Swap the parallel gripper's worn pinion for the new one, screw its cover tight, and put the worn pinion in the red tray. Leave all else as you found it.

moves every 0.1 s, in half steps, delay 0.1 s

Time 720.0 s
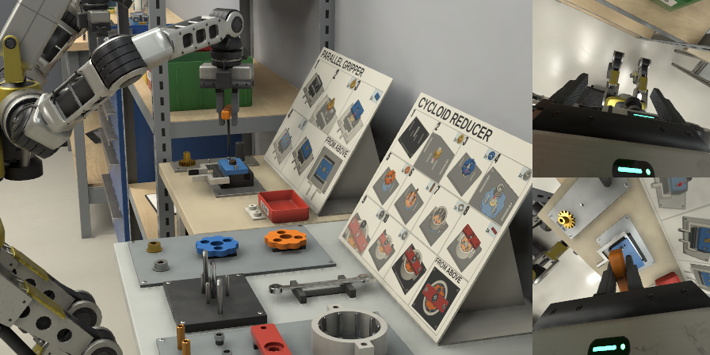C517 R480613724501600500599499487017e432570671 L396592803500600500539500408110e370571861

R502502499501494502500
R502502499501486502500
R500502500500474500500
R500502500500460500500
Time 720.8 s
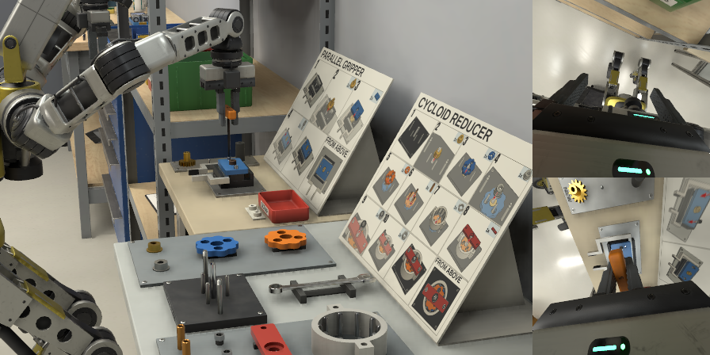C517 R480613724500600500587500549017e434573670 L396592803500600500539500408110e370571861

R500502500500400500500e507508500
R500502500500398500500
R498502501500398500500
R500502503498400501500
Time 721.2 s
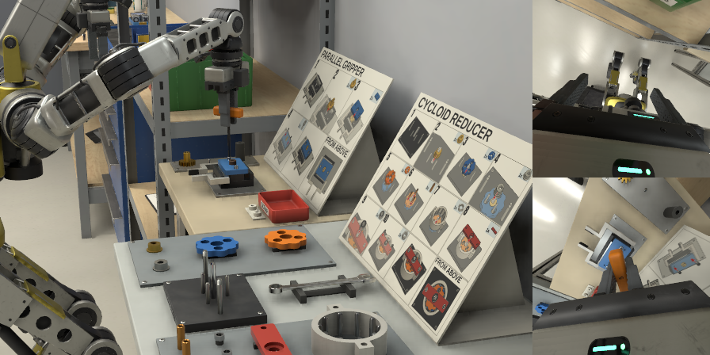C517 R480613724501600500538500593017e435575670 L396592803500600500539500408110e370571861

R501502502500400503500
R500502500501398502500e504508499
R500502500501398502500
R498502501500400500500
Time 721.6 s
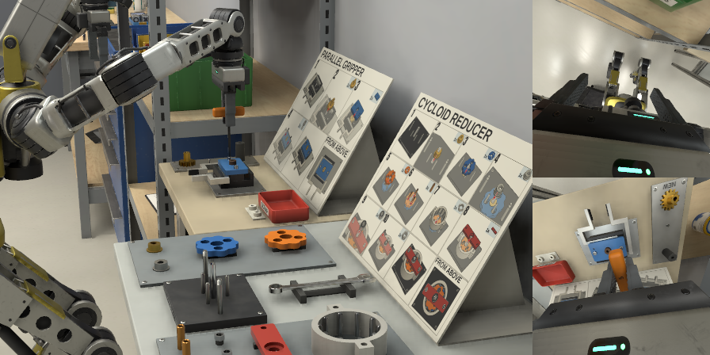C517 R480613724500600500453500589017e437578670 L396592803500600500539500408110e370571861

R498504501500400500500
R500504500501398502500
R500504500501398502500e504508499
R500504500501400502500
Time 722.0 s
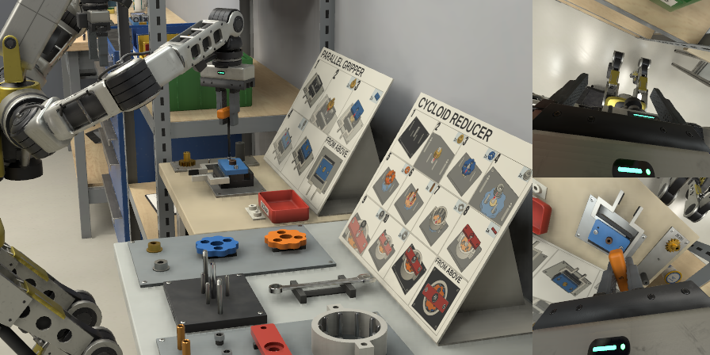C517 R480613724500600500405500531017e438580669 L396592803500600500539500408110e370571861

R498504501500400500500
R498504501500398500500
R500504500500398503500e503506500
R500504500500398503500
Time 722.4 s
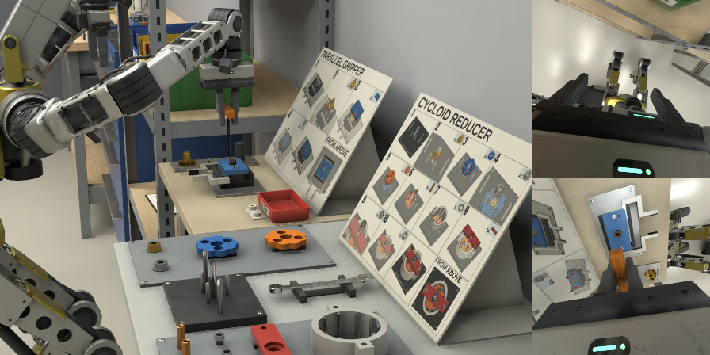C517 R480613724500600500411500455017e439582669 L396592803500600500539500408110e370571861

R499504498500398500500
R500502500500400500500
R500504500500400503500e501500502
R500504500500402503500e496492501
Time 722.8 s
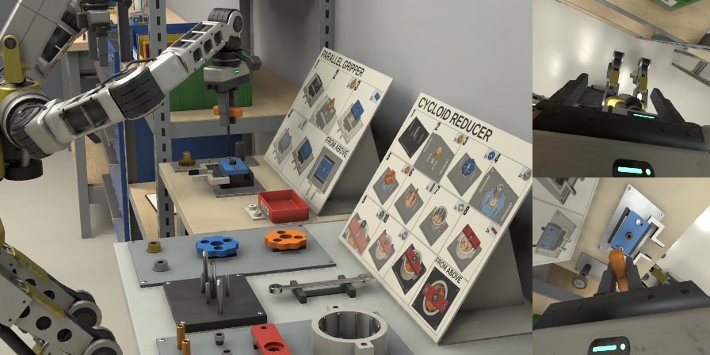C517 R480613724500600500467500405017e440583669 L396592803500600500539500408110e370571861

R500504500500412500500
R500502500500424500500
R500502500500438500500
R500504500500452500500
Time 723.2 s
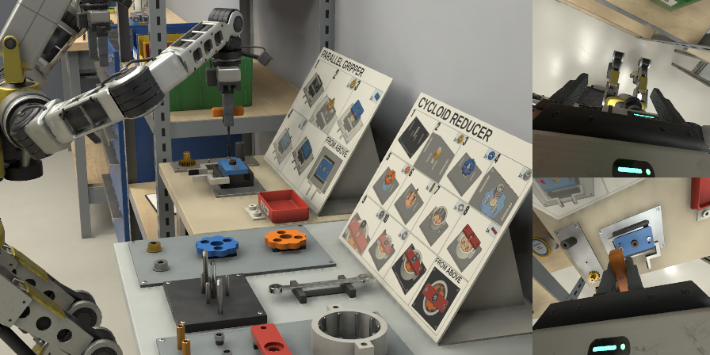C517 R480613724500600500525500403017e440584669 L396592803500600500539500408110e370571861

R500504500500466500500e500498500
R503504500500480503500
hold
R500504500500498500500
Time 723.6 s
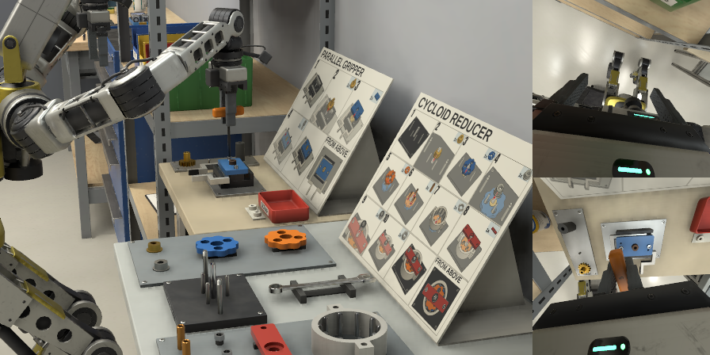C517 R480613724499600500542500409017e440584670 L396592803500600500539500408110e370571861

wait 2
R500502500
R500500500
R500496500
R500492500
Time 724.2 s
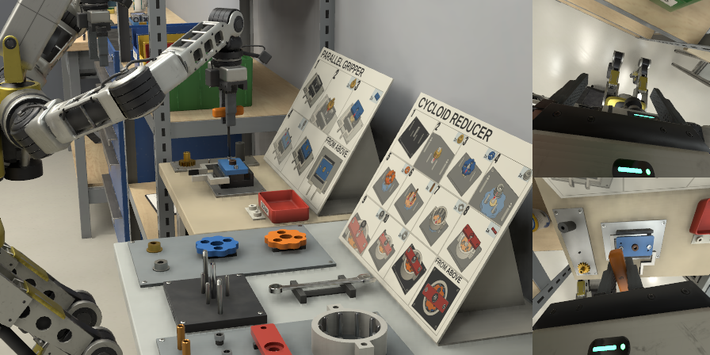C517 R480613724500600500543500410017e440584669 L396592803500600500539500408110e370571861

R500490500
R498492501
hold
R500498500
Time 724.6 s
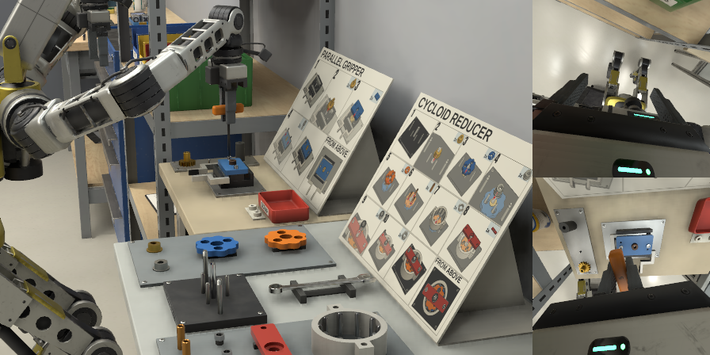C517 R480612724500600500542500409017e440583670 L396592803500600500539500408110e370571861

hold
hold
R500500500500506500500
R500500500500516500500
R500500500500528500500
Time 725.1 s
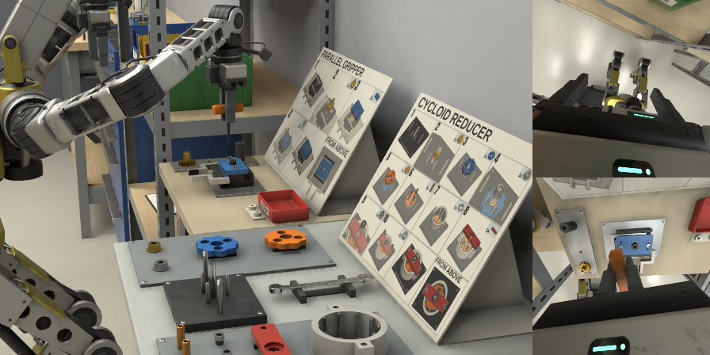C517 R480612724500600500539500408017e440583670 L396592803500600500539500408110e370571861

R500500500500540500500e493486500
R500500500500556500500e489480498
R500500500500570500500
R501502502500584500500
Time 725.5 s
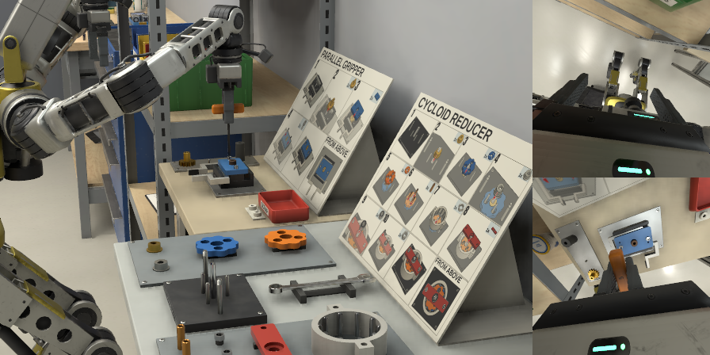C517 R480612724500600500511500401017e439581670 L396592803500600500539500408110e370571861

R501500502500594500500e493488500
R500498500500598500500
R500500500500600500500
R501502502500600500500e493488500
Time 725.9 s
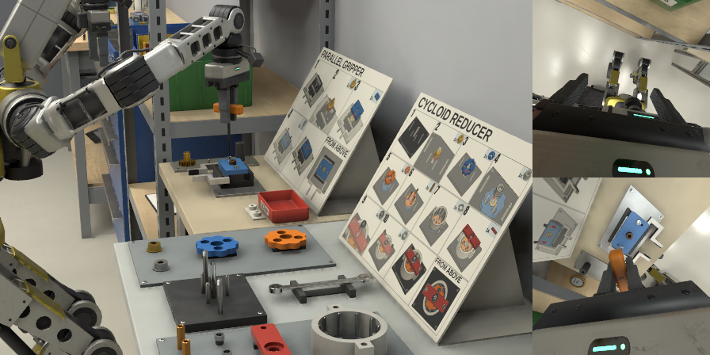C517 R480612724500600500437500422017e438578670 L396592803500600500539500408110e370571861

R500500500500600500500
R500498500500602500500
R502500499500602500500
R502500499500600500500e490486500
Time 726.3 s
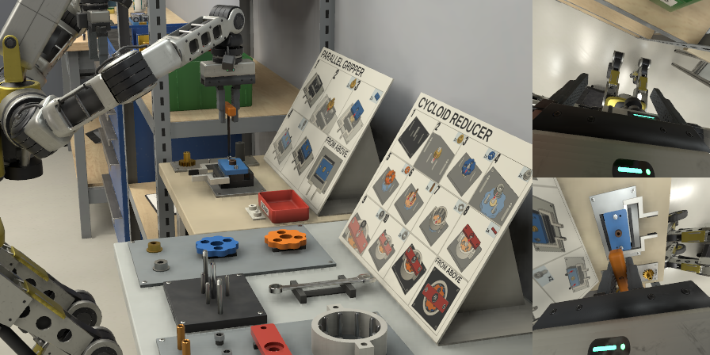C517 R480612724500600500401500489017e437576670 L396592803500600500539500408110e370571861

R499500498500600500500
R498498501499602498500
R498500501499602498500
R500500500500600500500
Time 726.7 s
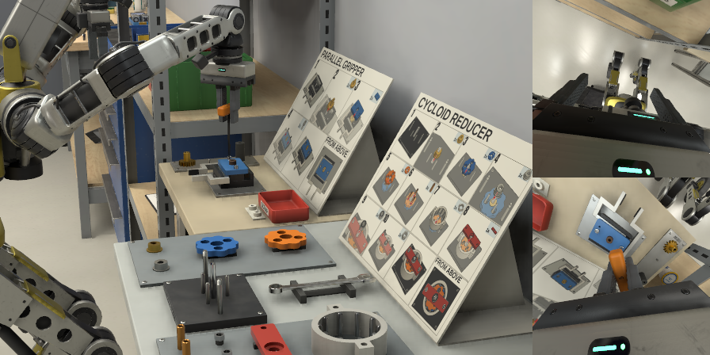C517 R480612724500600500421500562017e435573670 L396592803500600500539500408110e370571861

R500500500500600500500
R500500500500602500500
R499500498500602500500e490486503
R500498497500602500500
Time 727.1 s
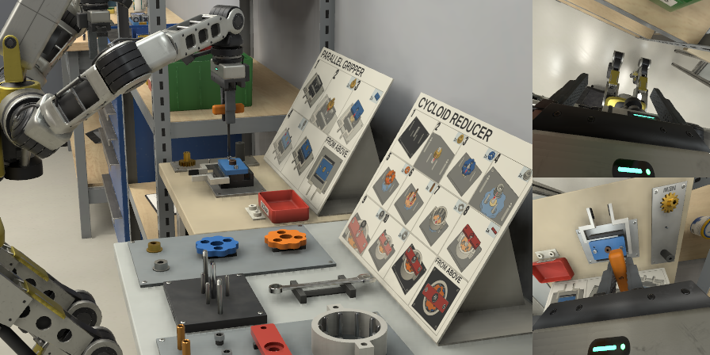C517 R480612724500600500487500599017e433571671 L396592803500600500539500408110e370571861

R500498500500600500500
R500500500500600500500e500500500
R500500500500602500500
R500500500500600500500e500500500
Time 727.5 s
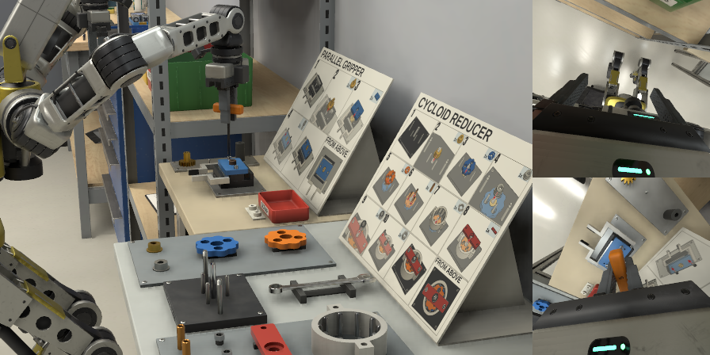C517 R480612724500600500560500580017e432570671 L396592803500600500539500408110e370571861

R500500500500596500500e503506498
R500500500500588500500
R499500498500578500500
R500498500500564500500
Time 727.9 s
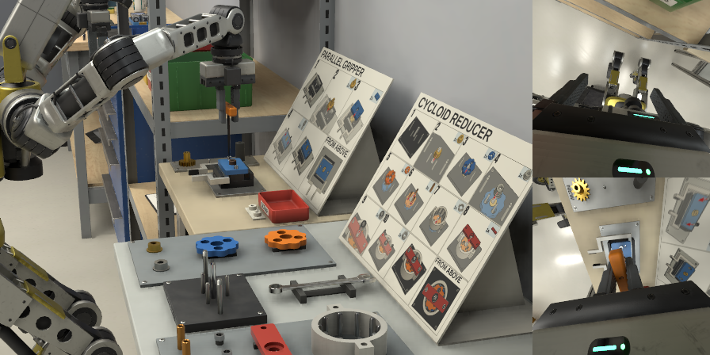C517 R480612724500600500598500522017e432570671 L396592802500600500539500408110e370571861

R500500500500548500500
R500500500500532500500
R501500502500520500500
hold
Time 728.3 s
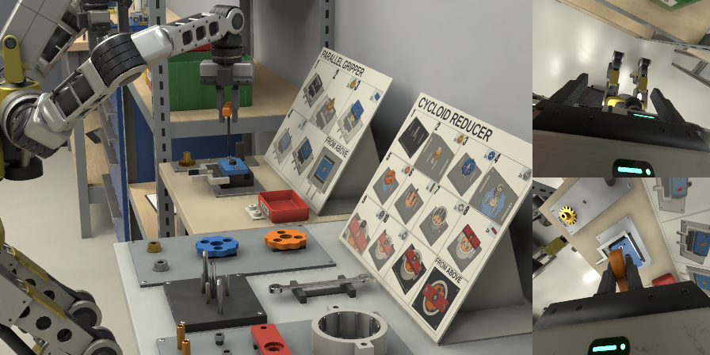C517 R480612724500600500599500489017e432569672 L396592803500600500539500408110e370571861

hold
R499500498500500500500
hold
hold
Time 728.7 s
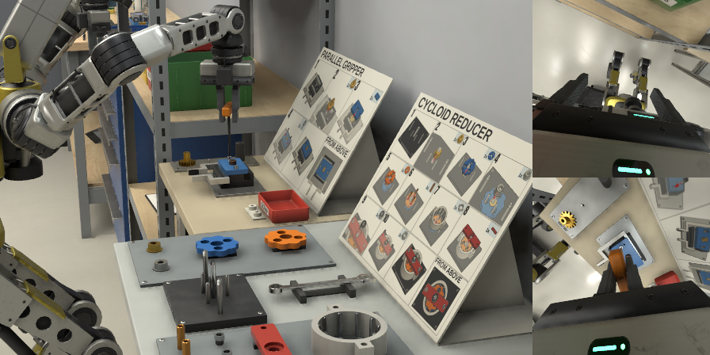C517 R480612724500600500599500487017e432569672 L396592803500600500539500408110e370571861

hold
R500502500
hold
R500504500
R499504498
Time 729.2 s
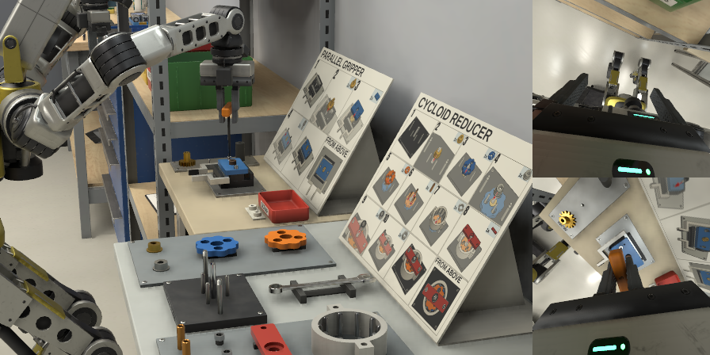C517 R480612724500600500599500487017e432569672 L396592803500600500539500408110e370571861

R499506498
R498504501
R500506500
hold
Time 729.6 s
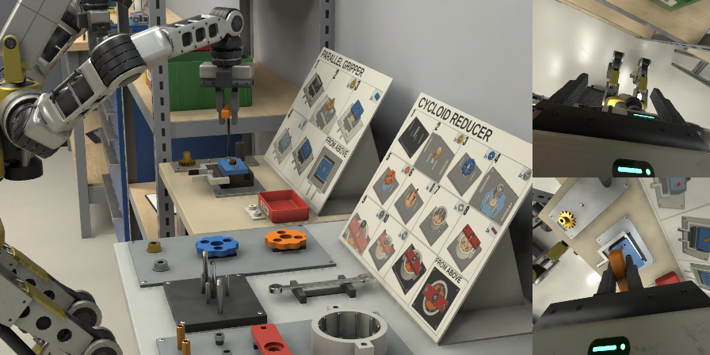C517 R480613724500600500599500487017e432569671 L396592803500600500539500408110e370571861

R500502500
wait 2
R499504498500494500500
R499504498500486500500
R500502500500472503500
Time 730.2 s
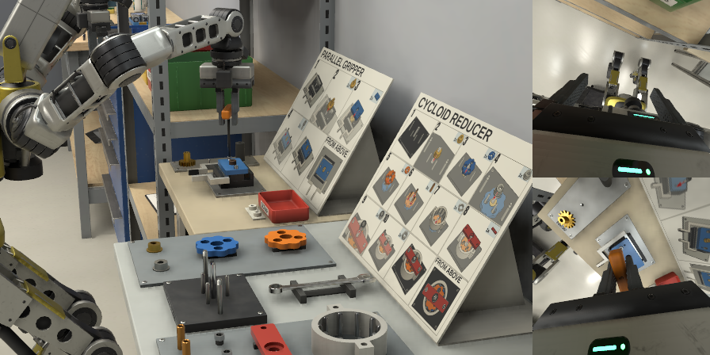C517 R480613724501600500599499489017e432569671 L396592803500600500539500408110e370571861

R502502499500458503500
R499502498500444500500
R500502500500430500500
R501502502498414501500
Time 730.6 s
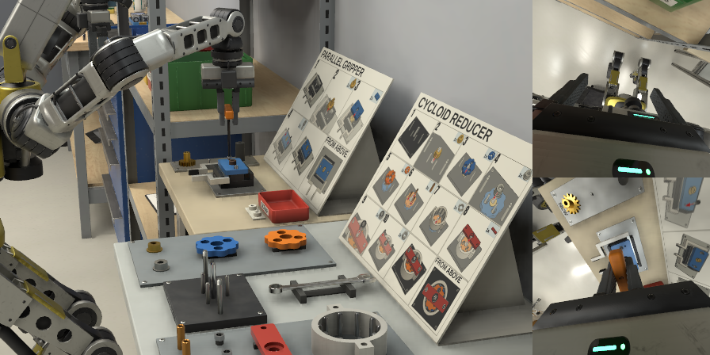C517 R480613724500600500597499526017e433572670 L396592803500600500539500408110e370571861

R501502502498406501500e507508500
R500502500500400500500
R501502502500398500500
R501502502500400500500
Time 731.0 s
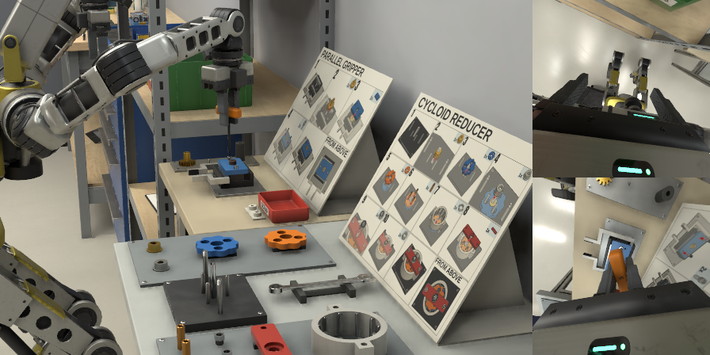C517 R480613724500600500555500583017e435574670 L396592803500600500539500408110e370571861

R503502500501400502500e505512497
R503502500501398502500
R500502500502398499500
R500502500502400499500
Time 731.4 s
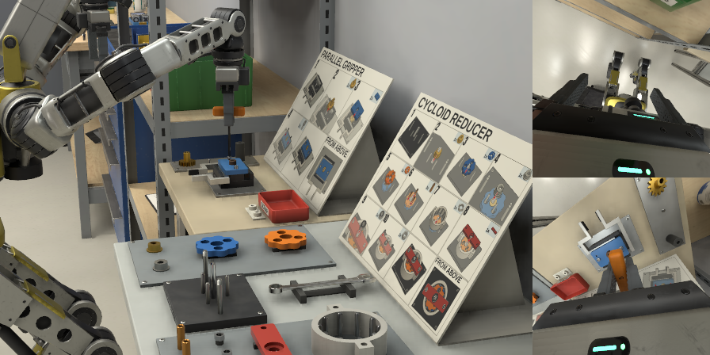C517 R481613724499600499481501598017e437577670 L396592803500600500539500408110e370571861

R501502502500400500500e504508499
R501502502500398500500
R501502502500398500500
R501502502500398500500
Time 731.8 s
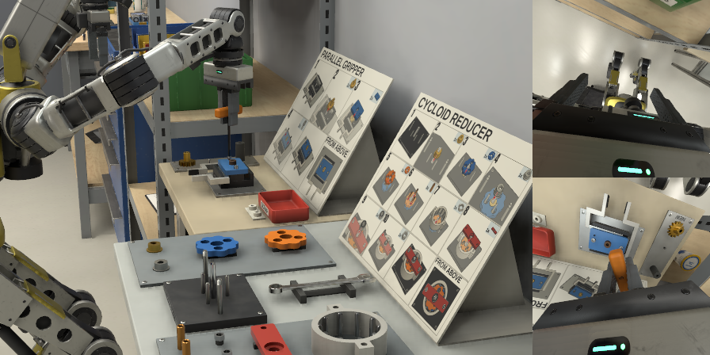C517 R480613724500600500424500565017e438578670 L396592803500600500539500408110e370571861

R500502500502400499500e503508498
R502502499503400500500
R501504502500398500500
R501502502500398500500
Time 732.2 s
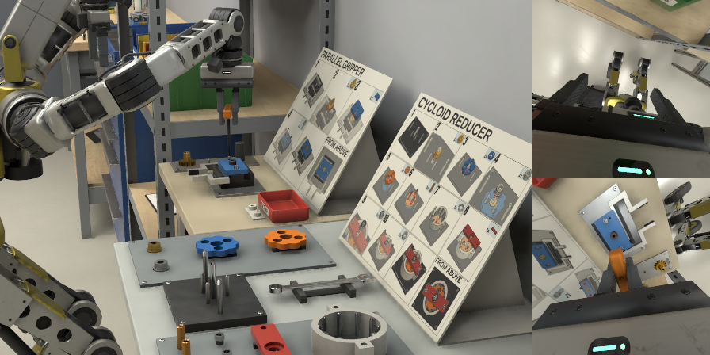C517 R480613724500600500401500483017e439581670 L396592803500600500539500408110e370571861

R500502503500398500500e502506499
R500502500503400500500
R500502503500400500500
R500504500500400500500
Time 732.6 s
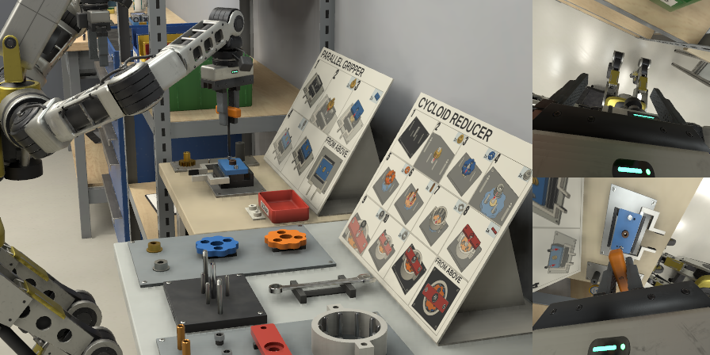C517 R480613724500600500441500419017e440583670 L396592803500600500539500408110e370571861

R498504501500402500500e496496498
R500504500501412502500
R502504499501422502500e499498498
R502504499501436502500
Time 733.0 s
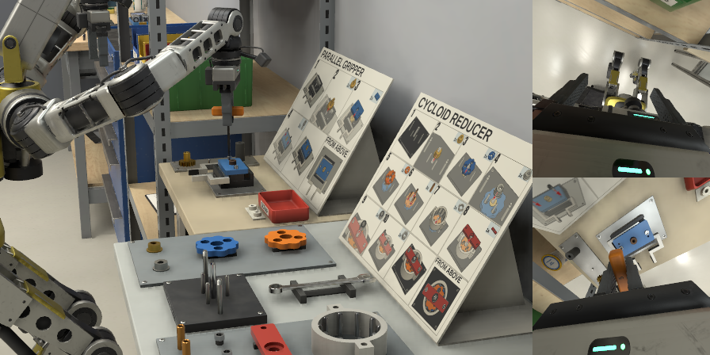C517 R480613724500600500508500400017e440583669 L396592803500600500539500408110e370571861

R500504500500452500500
R500504500500468500500
R500504500500480500500
hold
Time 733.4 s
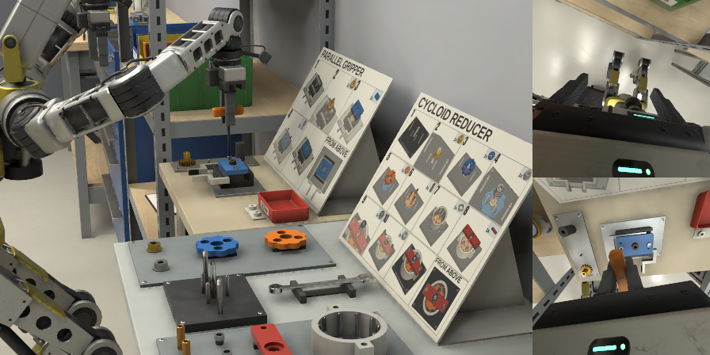C517 R480613724500600500540500408017e440584669 L396592803500600500539500408110e370571861

hold
R500502500
R500500500
R500496500
R500492500
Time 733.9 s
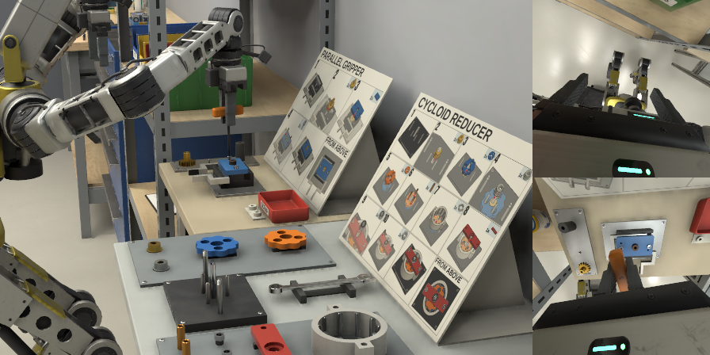C517 R480613724500600500542500409017e440584669 L396592803500600500539500408110e370571861

R500490500
R500492500
hold
hold
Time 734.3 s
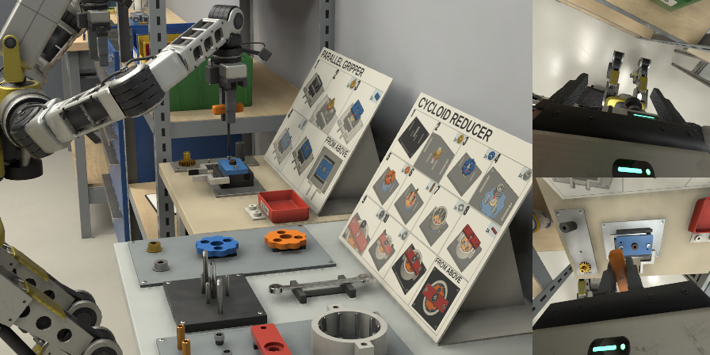C517 R480612724500600500542500409017e440583670 L396592803500600500539500408110e370571861

R500500503500506500500
R500500503500514500500
R498500501500528500500
R500500500500540500500e496490501
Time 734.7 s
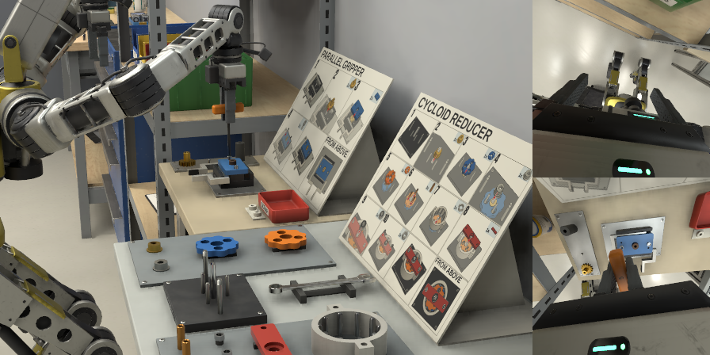C517 R480612724500600500531500405017e440583670 L396592803500600500539500408110e370571861

R500500500500556500500e488478501
R500498500500570500500
R500498500500584500500
R500500500500594500500e493488500
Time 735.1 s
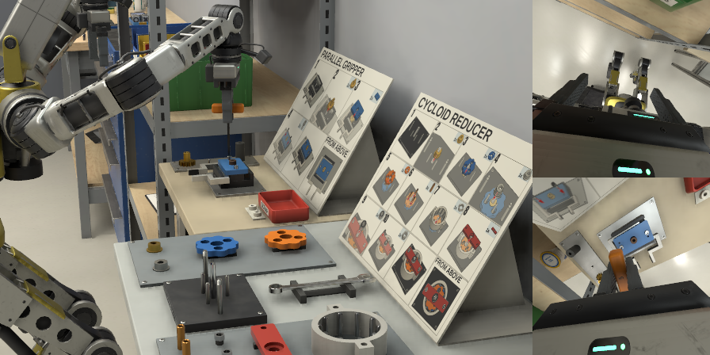C517 R480611724500600500479500402017e439580670 L396592803500600500539500408110e370571861

R501500502500598500500
R498500501502600499500
R500500500500600500500e493488500
R502500499500600500500
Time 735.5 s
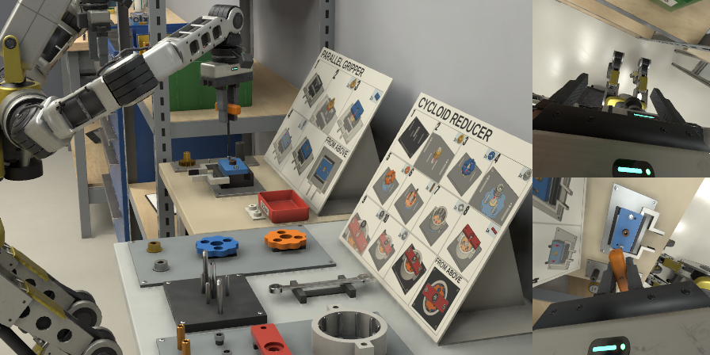C517 R480612724500600500423500436017e437578670 L396592803500600500539500408110e370571861

R503500500500602500500
R502500499500602500500e494488502
R502498499500600500500
R501498502500600500500
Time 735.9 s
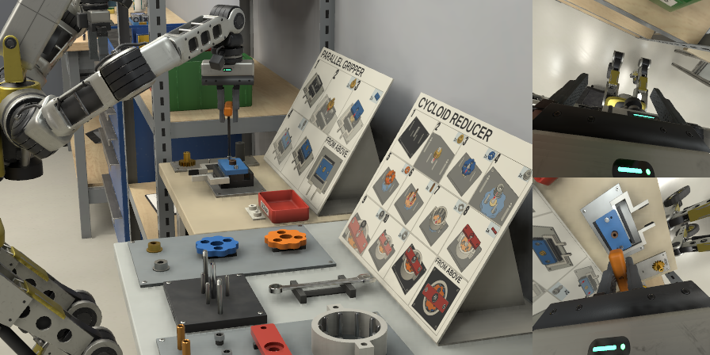C517 R481611724500600500402500518017e436574671 L396592803500600500539500408110e370571861

R502500499500602500500
R500500497500602500500
R500500500500600500500
R498500501499600498500
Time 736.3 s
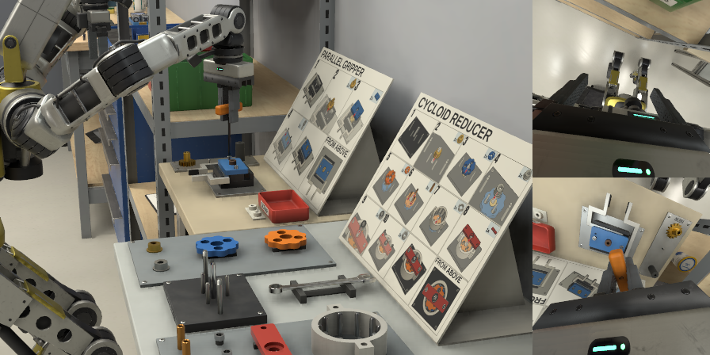C517 R481612724500600500442500581017e435573671 L396592802500600500539500408110e370571861

R500498500499602498500e488482504
R499500498500602500500
R499500498500602500500
R499500498500600500500
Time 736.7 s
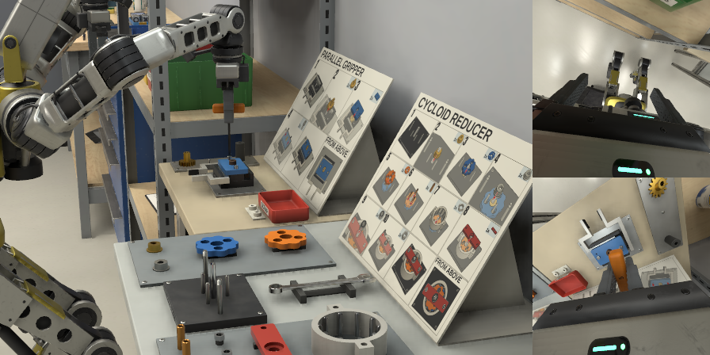C517 R480612724500600500507500600017e433570671 L396592803500600500539500408110e370571861

R499500498500600500500e500504497
R500500500500600500500
R500500500500600500500e502502499
R498500501500598500500
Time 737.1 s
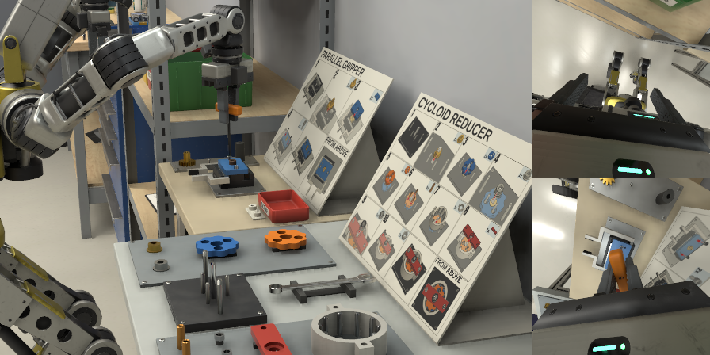C517 R480611724500600500580500560017e433570671 L396592803500600500539500408110e370571861

R497502500500590500500
R500500500500578500500e500502500
R500498500500562500500e506510498
R502500499501548502500
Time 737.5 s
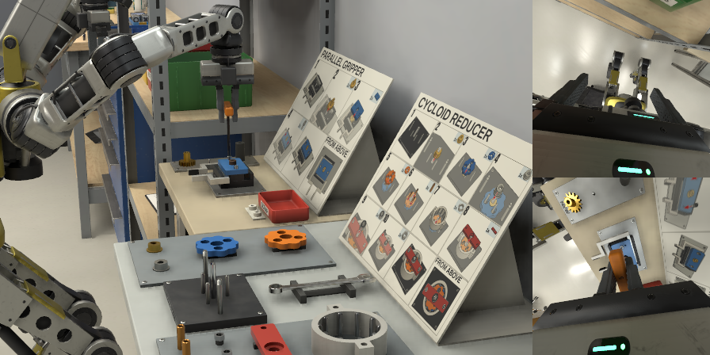C517 R480612724500600500600500504017e433570671 L396592803500600500539500408110e370571861

R500500500500532500500
R500500500500518500500
R500500500500508500500
hold
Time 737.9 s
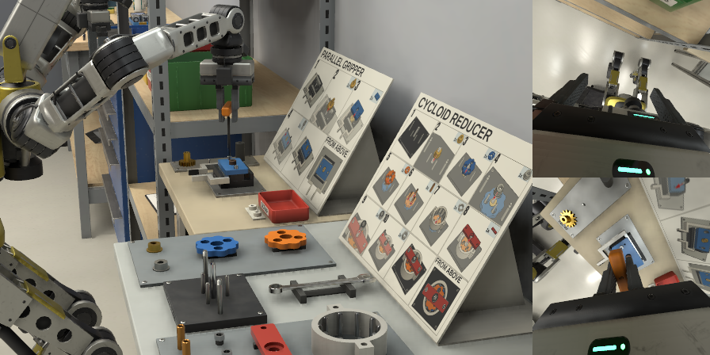C517 R480612724500600500599500487017e433570671 L396592803500600500539500408110e370571861

hold
R500500500500500500500
hold
R500502500
R500504500
R500504500
R500504500
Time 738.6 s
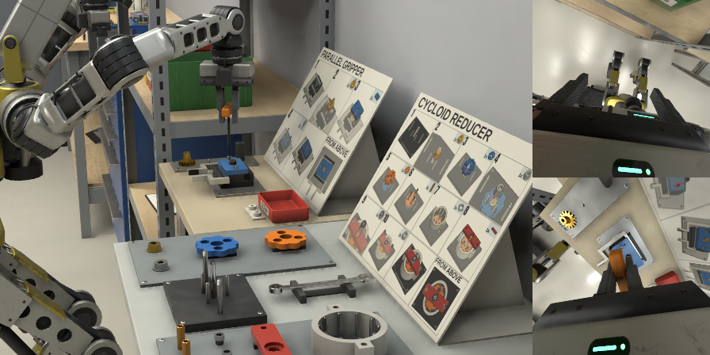C517 R480612724500600500599500487017e433570671 L396592803500600500539500408110e370571861

R500504500
R500506500
hold
R500504500
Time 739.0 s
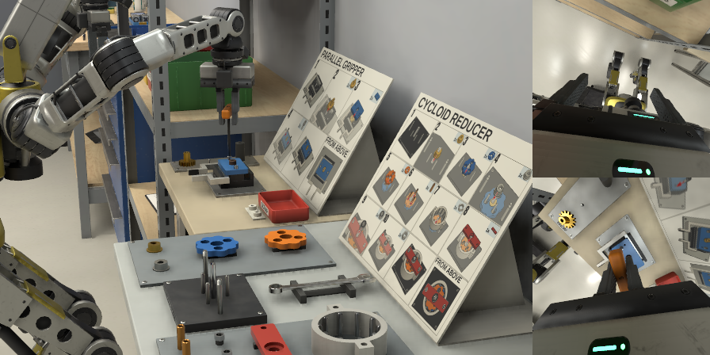C517 R480613724500600500599500487017e433571671 L396592803500600500539500408110e370571861

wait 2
R500504500500494500500
R500502500500486500500
R500502500500474500500
R502502499500460500500
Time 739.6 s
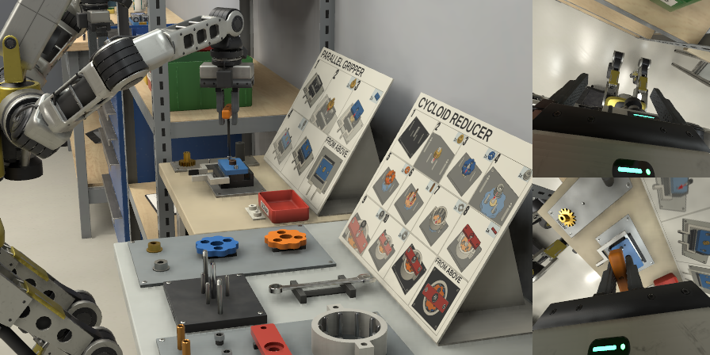C517 R480613724500600500600500495017e433571671 L396592803500600500539500408110e370571861

R502502499500442500500
R502502499500428500500
R503502500500416500500
R501502502500406500500
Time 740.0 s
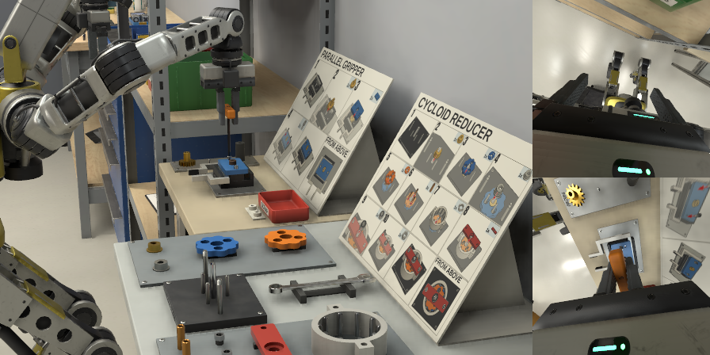C517 R480613724500600500591500541017e435574670 L396592803500600500539500408110e370571861

R501502502500400500500e504508499
R501502502500398500500
R501502502500398500500
R500502500502400499500
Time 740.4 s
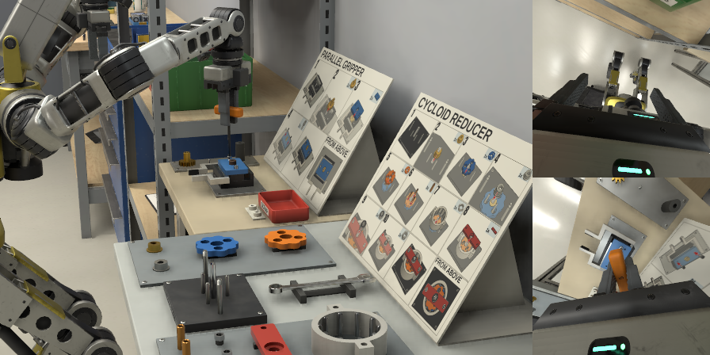C517 R480613724500600499538501593017e436576670 L396592803500600500539500408110e370571861

R502502499503400500500
R503502500501398502500e504508499
R501504502500398500500
R500504503499398498500
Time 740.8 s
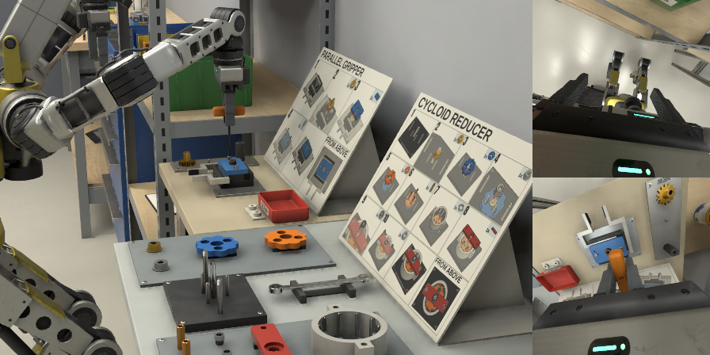C517 R481613724499600500462500593017e438578670 L396592803500600500539500408110e370571861

R501504502500400500500
R501504502501400502500e503508498
R500504500503398500500
R498504501502398499500
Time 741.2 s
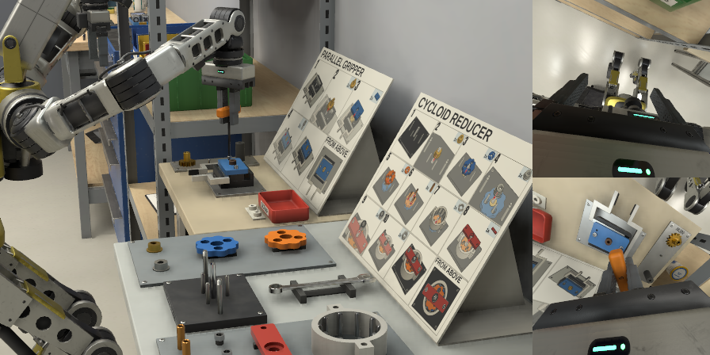C517 R480613724500600500408500540017e439580670 L396592803500600500539500408110e370571861

R500504503500398500500
R501504502501398502500
R501504502501400502500e502506499
R500504500503400500500
